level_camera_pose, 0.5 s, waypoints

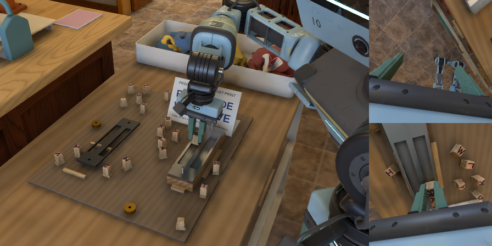R 42 664 847, -5 100 2, -91 -6 41, 15. L 166 408 234, 0 100 0, -23 0 97, 110. Base. Camera 737, 1 59 81, 100 -2 0
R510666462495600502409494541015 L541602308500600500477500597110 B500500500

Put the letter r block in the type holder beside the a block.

R512667463497600502409496542009
